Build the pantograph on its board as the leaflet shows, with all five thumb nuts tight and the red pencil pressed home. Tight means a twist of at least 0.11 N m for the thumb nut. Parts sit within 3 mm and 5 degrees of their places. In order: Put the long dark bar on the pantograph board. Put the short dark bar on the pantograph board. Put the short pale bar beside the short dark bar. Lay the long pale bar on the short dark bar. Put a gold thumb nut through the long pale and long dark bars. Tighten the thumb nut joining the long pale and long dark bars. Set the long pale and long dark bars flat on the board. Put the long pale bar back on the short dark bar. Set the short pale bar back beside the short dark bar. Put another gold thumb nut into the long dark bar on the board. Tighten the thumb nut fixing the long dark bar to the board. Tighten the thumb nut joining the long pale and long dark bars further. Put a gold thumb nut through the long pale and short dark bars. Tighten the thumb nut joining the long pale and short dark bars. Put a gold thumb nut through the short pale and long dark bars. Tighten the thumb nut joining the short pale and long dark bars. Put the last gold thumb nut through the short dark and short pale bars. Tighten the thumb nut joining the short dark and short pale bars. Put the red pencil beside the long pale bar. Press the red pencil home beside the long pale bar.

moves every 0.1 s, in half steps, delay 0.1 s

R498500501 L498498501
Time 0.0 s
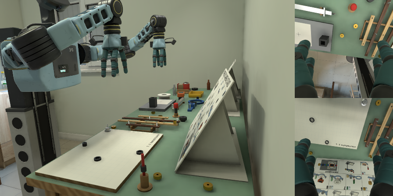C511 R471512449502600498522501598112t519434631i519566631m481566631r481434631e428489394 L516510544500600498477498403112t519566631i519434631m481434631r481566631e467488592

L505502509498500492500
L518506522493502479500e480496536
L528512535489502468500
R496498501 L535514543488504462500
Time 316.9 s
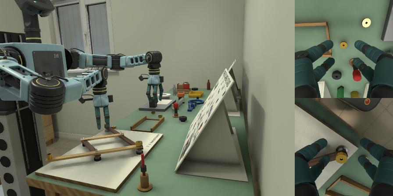C511 R447570478502600500468501595056t519464631i519536631m481536631r481464631e425523403 L508556529500600502543498590036t519526631i519474631m481474631r481526631e452507582

R498498501499368498500
R497500499499366498500
R497500499500364500500
R497500499500366500500
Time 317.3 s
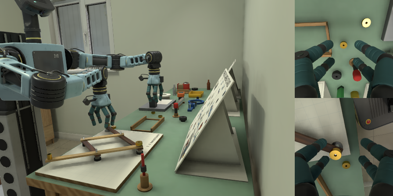C511 R446570478502600502412501548057t519463631i519537631m481537631r481463631e426519403 L508556529500600502543498590036t519526631i519474631m481474631r481526631e452507582

R497498499502364499500
R497498499502364499500
R499498498501364497500
R497498499499366498500
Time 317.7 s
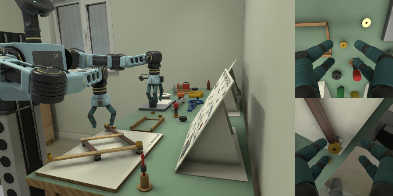C511 R446570477500600504404501471057t519463631i519537631m481537631r481463631e427515403 L508556529500600502543498590036t519526631i519474631m481474631r481526631e452507582

R497498499499366498500
R497498499500366500500
R499500498500364500500
R497500499500364500500
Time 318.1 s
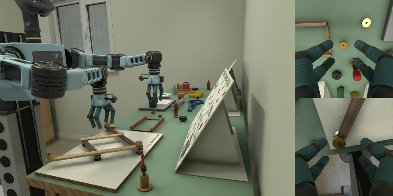C511 R446570476498600503453502412057t519463631i519537631m481537631r481463631e428512403 L508556529500600502543498590036t519526631i519474631m481474631r481526631e452507582

R497500499501364497500
R497500499501366497500
R497500499500366500500
R497498499500366500500
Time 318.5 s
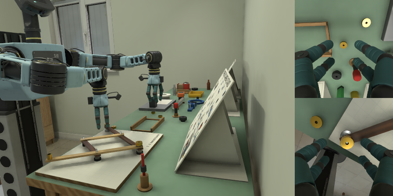C511 R446571476498600501530502405057t519463631i519537631m481537631r481463631e428509402 L508556529500600502543498590036t519526631i519474631m481474631r481526631e452507582

R498498501500364500500
R498498501502364499500
R500498500502364499500
R499500498500364500500
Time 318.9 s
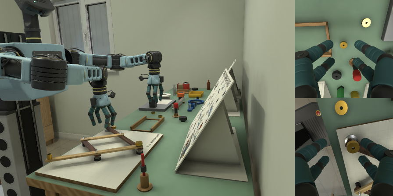C511 R447570476498600499589502455057t519463631i519537631m481537631r481463631e429507403 L508556529500600502543498590036t519526631i519474631m481474631r481526631e452507582

R497500499499366498500
R497500499499366498500
R497498499500366500500
R497498499500364500500
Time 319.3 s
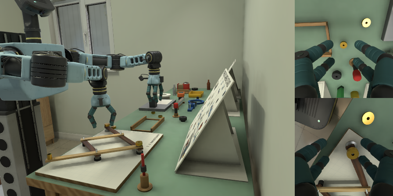C511 R448571476499600498598501522057t519463631i519537631m481537631r481463631e429505403 L508556529500600502543498590036t519526631i519474631m481474631r481526631e452507582

R499500498500370500500t500505500i500495500m500495500r500505500
R499500503500402500500
R499500504500440500500t500510500i500490500m500490500r500510500
R500500506499470498500t500503500i500496500m500496500r500504500
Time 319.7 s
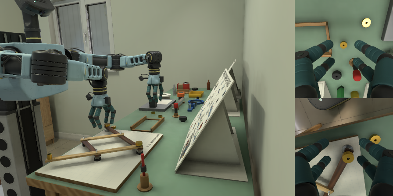C511 R448571477501600498557501582051t519467631i519534631m481534631r481466631e429503403 L508556529500600502543498590036t519526631i519474631m481474631r481526631e452507582

R500500506499482498500t500506499i500490499m500490499r500510499
R499500504t500504500i500495500m500495500r500505500
R499500503500494500500t500501500i500499500m500499500r500501500
Rt500505500i500493499m500493499r500506499
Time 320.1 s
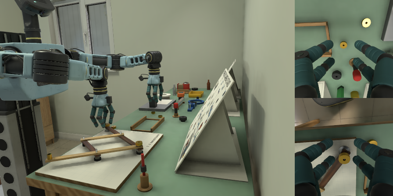C511 R448571479502600498544501590034t519474631i519525631m481525631r481475631e430503404 L508556529500600502543498590036t519526631i519474631m481474631r481526631e452507582

Rt500500501i500499500m500500501r500500501
Rt500504499i500494499m500494499r500506499
Rt500499500i500502500m500502500r500499500
R497500499t500502500i500498500m500497500r500503500
R497502499t500505499i500493498m500493498r500507498
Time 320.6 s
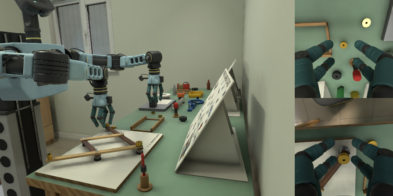C511 R448571479502600498543501590029t519476631i519522630m481522630r481478630e430503405 L508556529500600502543498590036t519526631i519474631m481474631r481526631e452507582

Rt500504501i500497501m500496501r500503501
Rt500504501i500497501m500497501r500503501
Rt500504500i500498501m500503501r500497501
Rt500506499i500496500
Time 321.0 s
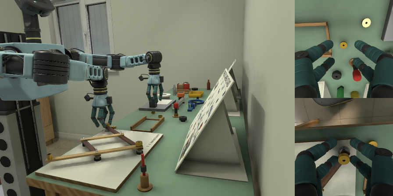C511 R448571479502600498543501590020t519481631i519518631m481519631r481481631e430503405 L508556529500600502543498590036t519526631i519474631m481474631r481526631e452507582

Rt500506500i500496500
Ri500496500m500501500
Rt500504500i500496500
Rt500505500i500496500
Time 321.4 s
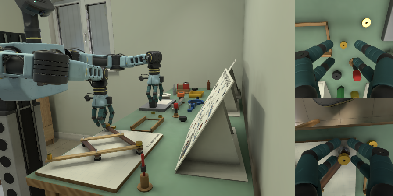C511 R448571479502600498543501590009t519488631i519513631m481521631r481479631e430503405 L508556529500600502543498590036t519526631i519474631m481474631r481526631e452507582

Rt500505500i500496500
Rt500505500i500496500
Rt500504500i500496500
Ri500496500
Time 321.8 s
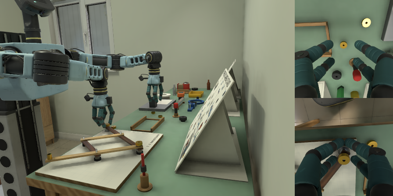C511 R448571479502600498543501590000t519494631i519509631m481521631r481479631e430503405 L508556529500600502543498590036t519526631i519474631m481474631r481526631e452507582

Ri500499500m500498500r500502500
Rt500505498i500493497m500492498r500508498
Rt500502500i500496500m500495500r500504500
Rt500501500i500496500m500498501r500504501
Rt500504498i500495498m500496499r500503499
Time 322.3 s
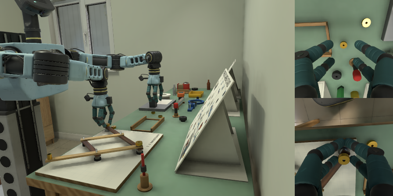C511 R448571479502600498543501590000t519495632i519508632m481518631r481482631e430503405 L508556529500600502543498590036t519526631i519474631m481474631r481526631e452507582

Rt500508495i500489494m500490496r500510496
Rt500512494i500484491m500484493r500515494
Ri500484491r500515494
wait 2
R498498501500518500500
R499498503500534500500
R499498504500546500500
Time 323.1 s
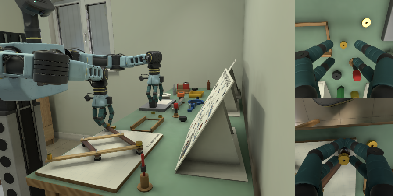C511 R448571479502600498545501589000t519496631i519507631m481517631r481483630e430503405 L508556529500600502543498590036t519526631i519474631m481474631r481526631e452507582

R501498504500550500500
R501498504500550500500
R503500503500550500500
R503500503499550498500
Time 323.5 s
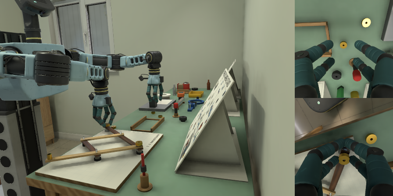C511 R449571479501600497568502574000t519496631i519507631m481517631r481484630e431504406 L508556529500600502543498590036t519526631i519474631m481474631r481526631e452507582

R503500503499552498500
R503498503499552498500
R505498503500552500500
R505498503500550500500
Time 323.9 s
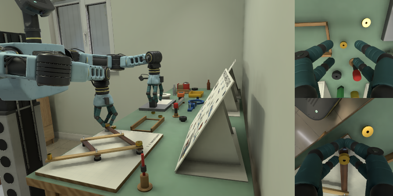C511 R450571480500600497586502550000t519496631i519507631m481517631r481484630e431505407 L508556529500600502543498590036t519526631i519474631m481474631r481526631e452507582

R505500503502550499500
R504500501502550499500
R506500500500550500500
R506500500500550500500
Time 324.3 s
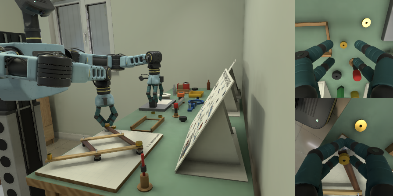C511 R451571480499600497597502523000t519496631i519507631m481517631r481484630e431506407 L508556529500600502543498590036t519526631i519474631m481474631r481526631e452507582

R506500500500550500500
R506498498499550498500
R505498496499550498500
R505498496499550498500
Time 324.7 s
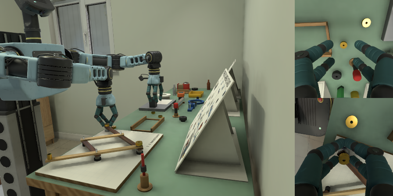C511 R452571480498600497600502494000t519496631i519507631m481517631r481484630e431506408 L508556529500600502543498590036t519526631i519474631m481474631r481526631e452507582

R505498496500550500500
R505498496500550500500
R503498497500550500500
R503498497500550500500
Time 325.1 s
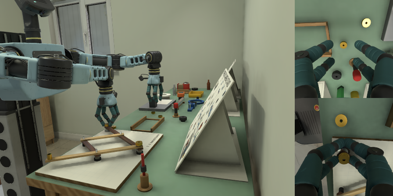C511 R453571479498600497595501468000t519496631i519507631m481517630r481484630e431507408 L508556529500600502543498590036t519526631i519474631m481474631r481526631e452507582

R505498496500550500500
R504498494500550500500
R504498494499552498500
R502498493499552498500
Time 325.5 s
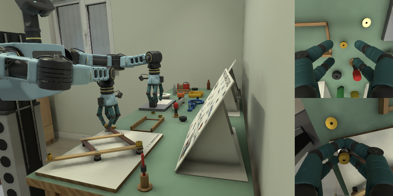C511 R454571479497600498579502439000t519496631i519507631m481517631r481484630e431508408 L508556529500600502543498590036t519526631i519474631m481474631r481526631e452507582

R502498493499550498500
R502498493500550500500e499496496
R502498493500550500500
R502498493500550500500
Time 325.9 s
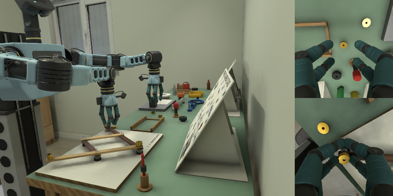C511 R455571478497600499561501421000t519496631i519507631m481517630r481484630e431508407 L508556529500600502543498590036t519526631i519474631m481474631r481526631e452507582

R501500491500550500500
R501500491500550500500
R499500490500550500500
R499500490500550500500
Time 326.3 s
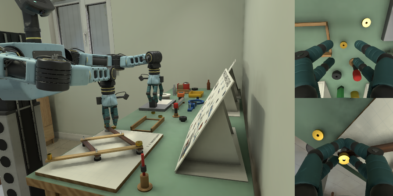C511 R455571477497600500532501405000t519496631i519507631m481517630r481484630e430508406 L508556529500600502543498590036t519526631i519474631m481474631r481526631e452507582

R499500490500552500500
R499498492499552498500
R501498491499548498500
R502498493499534498500
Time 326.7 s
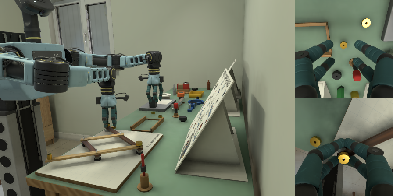C511 R454571476497600501502501400000t519496631i519507631m481516630r481484630e429509405 L508556529500600502543498590036t519526631i519474631m481474631r481526631e452507582

hold
hold
hold
hold
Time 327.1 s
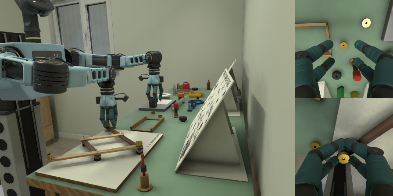C511 R454571475497600501487501401000t519496631i519507631m481516630r481484630e429509404 L508556529500600502543498590036t519526631i519474631m481474631r481526631e452507582

R503498495500516500500
R502498493502534499500
R501498489502546499500
R499498490500550500500
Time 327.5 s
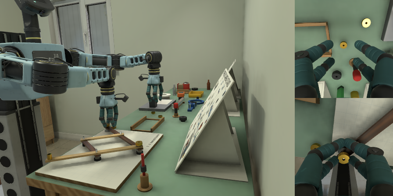C511 R454571475497600502476501403000t519496631i519507631m481516630r481483630e429509404 L508556529500600502543498590036t519526631i519474631m481474631r481526631e452507582

R495500491500550500500
R495500491500550500500
R493500492500550500500
R493500492500552500500
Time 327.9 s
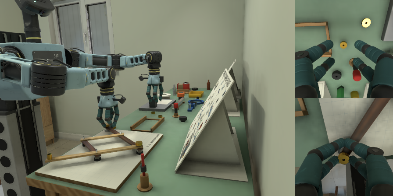C511 R454571474498600503450502414000t519496631i519507631m481516630r481483630e428510403 L508556529500600502543498590036t519526631i519474631m481474631r481526631e452507582

R495500491500552500500
R495500491500552500500
R495500491500550500500
R492500494500550500500
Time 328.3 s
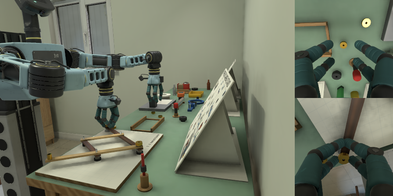C511 R453571473499600503429502430000t519496631i519507631m481516630r481483630e427511401 L508556529500600502543498590036t519526631i519474631m481474631r481526631e452507582

R490500495500550500500
R490500495500552500500
R492500494498552501500
R491500492498550501500
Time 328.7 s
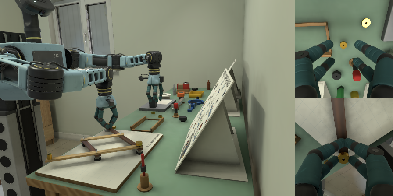C511 R452571473500600503410502457000t519496631i519507631m481516630r481483630e427512401 L508556529500600502543498590036t519526631i519474631m481474631r481526631e452507582

R491500492500550500500
R491500492500550500500
R491500497500550500500
R489500499500550500500
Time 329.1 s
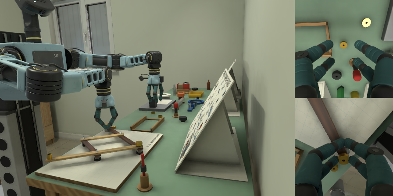C511 R451571472501600503401501485000t519496631i519507631m481516630r481483630e426514400 L508556529500600502543498590036t519526631i519474631m481474631r481526631e452507582

R489498499500552500500
R489498499500552500500
R489498499500552500500
R490498501500550500500
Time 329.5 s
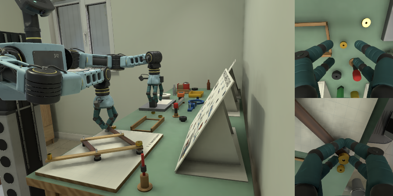C511 R450571473502600502401501515000t519496631i519507631m481516630r481483630e425515400 L508556529500600502543498590036t519526631i519474631m481474631r481526631e452507582

R490500501500550500500
R490500503500550500500
R490500503500550500500
R490498503500550500500
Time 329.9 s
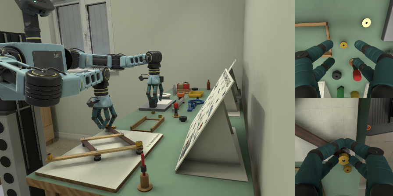C511 R449571473502600502408502540000t519496631i519507631m481516630r481483630e425516400 L508556529500600502543498590036t519526631i519474631m481474631r481526631e452507582

R491498505500550500500
R493498504500550500500
R494500506500550500500
R494500506500552500500
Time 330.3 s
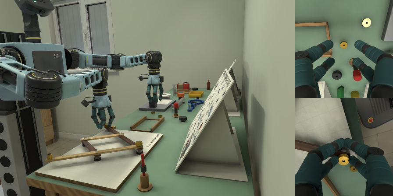C511 R448571474503600501426502567000t519496631i519507631m481516630r481483630e425518400 L508556529500600503543498590036t519526631i519474631m481474631r481526631e452507582

R494500506500552500500
R493500504502552499500
R494500506502550499500
R494498506500550500500
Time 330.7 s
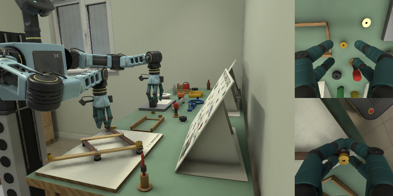C511 R447571475503600500449501586000t519496631i519507631m481516630r481483630e425520401 L508556529500600502543498590036t519526631i519474631m481474631r481526631e452507582

R496498508500550500500
R500498506500548500500
R499500504500534500500
hold
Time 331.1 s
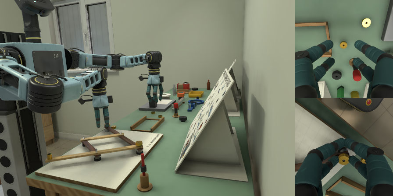C511 R447571476503600499473501596000t519496631i519507631m481516630r481483630e424522402 L508556529500600502543498590036t519526631i519474631m481474631r481526631e452507582

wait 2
R499498498
hold
Rt500515491i500477486m500478490r500522490
Rt500519488i500471481m500472485r500528485
R498500501500510500500t500519488m500471485r500528485
R499500503500524500500r500528485
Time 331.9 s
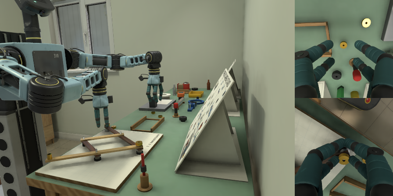C511 R447571476503600499480501598000t519497630i519507631m481516630r481484630e424522403 L508556529500600502543498590036t519526631i519474631m481474631r481526631e452507582

R497500503499530498500
hold
R498500501500512500500
hold
